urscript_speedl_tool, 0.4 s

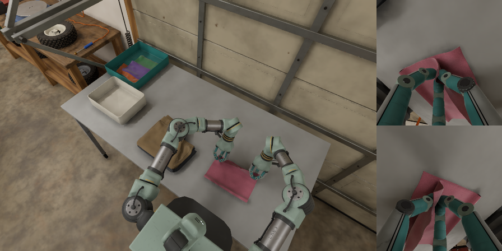R 349 1089 410, -19 94 -28, -52 -34 -78, 0, tips 0 -11 148, 4 3 148, -5 4 148. L 172 1089 516, -19 94 -28, 53 34 78, 3, tips 0 5 149, 10 -8 148, -10 -7 148. Base. Camera 1959, 0 83 56, 100 0 0

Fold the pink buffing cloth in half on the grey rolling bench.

speedl(in_tool([0.001, 0.016, -0.011, 0.04, 0.01, 0.00]), a=5) # right
rq_move(255) # right
set_thumb([0.000, 0.000, 0.000]) # right
set_index([0.000, 0.000, 0.000]) # right
set_middle([0.000, 0.000, 0.000]) # right
speedl(in_tool([0.003, -0.019, -0.008, -0.04, -0.01, 0.00]), a=5) # left
rq_move(255) # left
set_thumb([0.000, 0.000, 0.000]) # left
set_index([0.000, 0.000, 0.000]) # left
set_middle([0.000, 0.000, 0.000]) # left
set_base([0.000, 0.000, 0.000])
